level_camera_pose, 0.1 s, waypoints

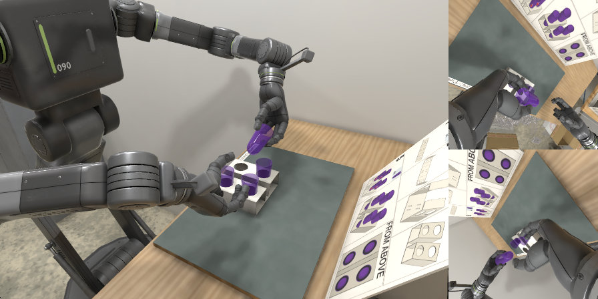R 13 338 467, 52 0 86, 29 94 -18, 56, tips 15 11 124, 23 82 125, 6 82 125, -10 40 66, -22 39 60. L 84 334 622, -52 31 -80, -49 -87 -2, 32, tips 16 -21 124, 23 -69 126, 6 -68 125, -10 -43 56, -22 -41 51. Base. Camera 1359, -1 52 86, 100 3 0
R503584367552500586529594482056t500500500i500500500m500500500r500500500l500500500 L521584406448531420451413498032t500500500i500500500m500500500r500500500l500500500 B500500500

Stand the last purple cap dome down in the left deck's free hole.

R502584365551500586529594482056t500499500i501500501 L517582408453562437432429482017t501479494i499510497m500509497l501501502
